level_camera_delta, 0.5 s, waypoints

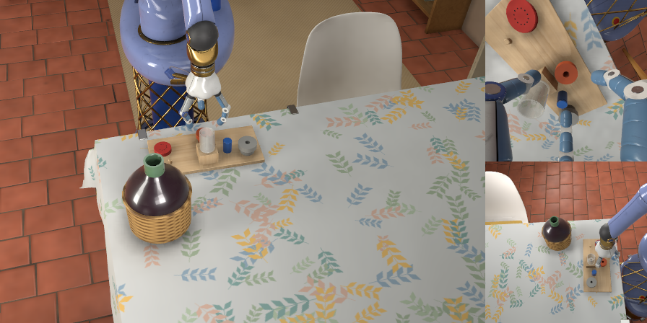R -70 978 1104, 0 100 0, 75 0 66, 74, tips 0 -45 147, 39 23 147, -39 23 147. Camera 1084, 2 72 69, 100 -3 0

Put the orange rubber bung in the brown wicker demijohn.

R501525501500500500481t500504499i497498500m503498500
